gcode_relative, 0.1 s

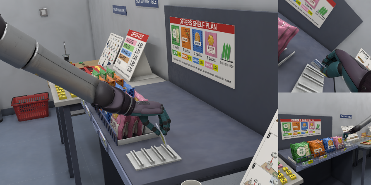R 684 -198 88, 34 1 -94, 94 0 34, 0, tips 15 39 124, 21 54 125, 4 52 126, -13 52 121, -28 50 109. Base. Camera 343 -1134 527, 28 91 -30, 95 -31 -8

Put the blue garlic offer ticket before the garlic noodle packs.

G91 G1 X-26.1 Y5.0 Z0.9 A-0.4 B-0.5 C0.6 S0.4
M100 (middle) 0.5 -0.4 -1.0
